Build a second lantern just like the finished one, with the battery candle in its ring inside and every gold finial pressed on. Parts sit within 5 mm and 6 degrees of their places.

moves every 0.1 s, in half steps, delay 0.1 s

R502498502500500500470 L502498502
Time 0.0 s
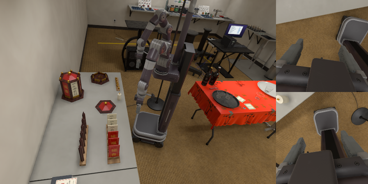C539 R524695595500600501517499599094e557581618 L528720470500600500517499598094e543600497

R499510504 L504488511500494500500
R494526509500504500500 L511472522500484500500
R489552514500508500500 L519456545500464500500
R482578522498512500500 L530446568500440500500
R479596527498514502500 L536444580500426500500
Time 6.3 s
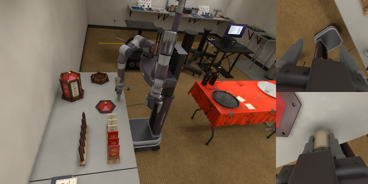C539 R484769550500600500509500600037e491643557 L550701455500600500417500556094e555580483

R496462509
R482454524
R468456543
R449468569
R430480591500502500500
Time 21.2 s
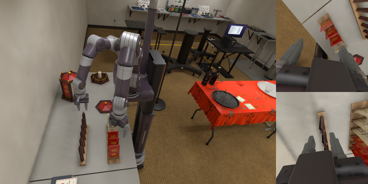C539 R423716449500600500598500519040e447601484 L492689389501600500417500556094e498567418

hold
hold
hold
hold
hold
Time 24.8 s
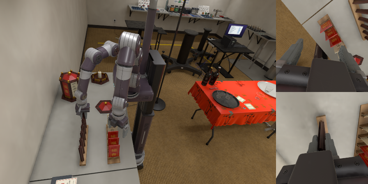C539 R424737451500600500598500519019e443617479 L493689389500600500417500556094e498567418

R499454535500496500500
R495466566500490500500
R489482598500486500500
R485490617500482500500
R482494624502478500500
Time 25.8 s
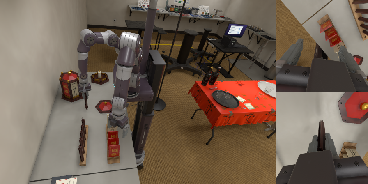C539 R416727501501600499586500551019e427601511 L493689389500600500417500556094e498568417

R472498628500466502500
R474498625500466500500
R474496627500464500500
R474496627500464500500
R476496627502464502500
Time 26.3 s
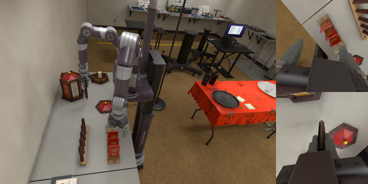C539 R408726534501600499565500576019e421600539 L493689389500600500417500556094e498568417

R476498627502462502500
R476496627502462502500
R478496627502462500500
R480496626504464499500
R483494628504464501500
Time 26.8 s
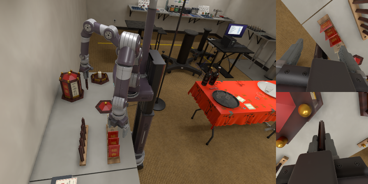C539 R401726567501600499535501594019e422602564 L493689389500600500417500556094e498568417

R486494627502464502500
R492494626502466500500
R495494627504466501500
R503496628504468501500
R509498627502468500500
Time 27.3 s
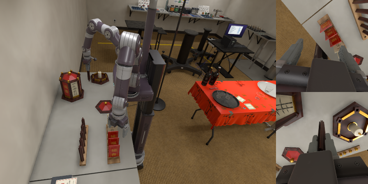C539 R399724601500600500503500600019e428607584 L493689390500600500417500556094e498568417

R515498628502470500500
R525498626502472502500
R534498622504476501500
R541498616504478499500
R545500603504480499500
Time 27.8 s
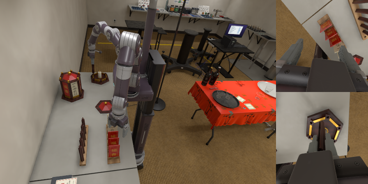C539 R405725634500600500477500597019e437617601 L493689390500600500417500556094e498568417

R543506585502484500500
R534510557502492500500
R521510533502496500500
R509504513
hold
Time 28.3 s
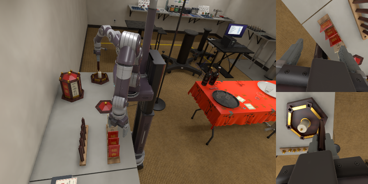C539 R413727651501600500467500595019e443624607 L493689390500600500417500556094e498568417

R500498500502500500500
hold
hold
hold
hold
R501496496
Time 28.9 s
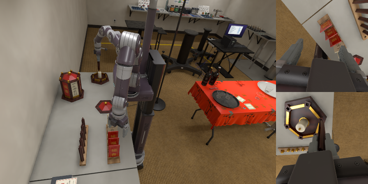C539 R413727652501600501467499595019e442624607 L493689390500600500417500556094e498568417

R501496494
hold
hold
hold
R504506497
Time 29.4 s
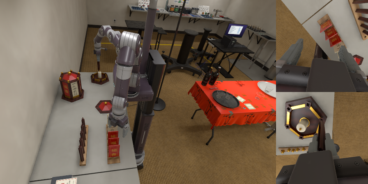C539 R413727651501600501467499595019e442624607 L493689390500600500417500556094e498568417

R503514495498500502500
R503514495
R502512498
R502510500
R502508498
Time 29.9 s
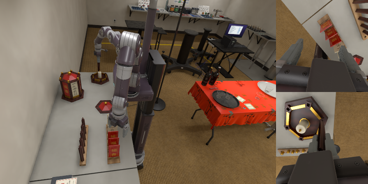C539 R413731651500600500467500595019e443627608 L493689390500600500417500556094e498568417

R502504498
hold
hold
R502506498
R502512498
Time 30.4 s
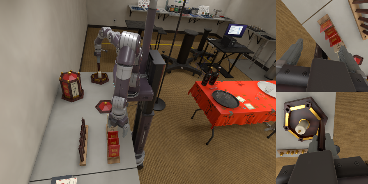C539 R413732650500600500467500595019e442628608 L493689390500600500417500556094e498568417

R502514498
R502512500500500498521
R502506500
R502502498
hold
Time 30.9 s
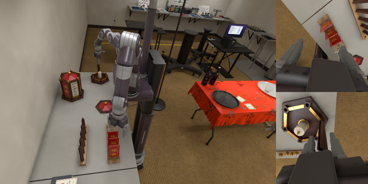C539 R413735650501600500467500595040e442631608 L493689390500600500417500556094e498568417

hold
hold
hold
hold
R502478500
R502458498
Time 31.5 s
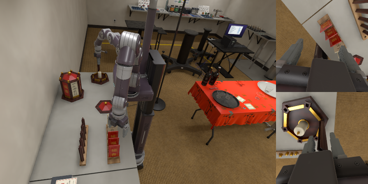C539 R413732651501600500467500595040e442630608 L493689390500600500417500556094e498568417

R502438498
R501426496
R503422485500502500500
R504430469498504500500
R506454438498508500500
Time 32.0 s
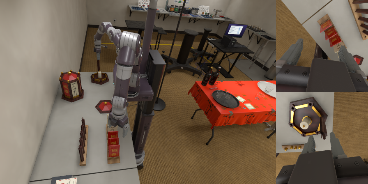C539 R414716648500600501469499595040e444612604 L493689390500600500417500556094e498568417

R506476405498514500500
R508492384500518498500
R509498372498522498500
R508502368498526500500
R509502370498526500500
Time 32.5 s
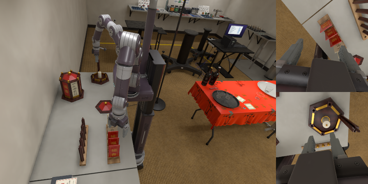C539 R415713617500600501487499599040e441596590 L493689390500600500417500556094e498568417

R511502369498528498500
R511504369498530498500
R511504369498532500500
R510504367496532501500
R509502370496534501500
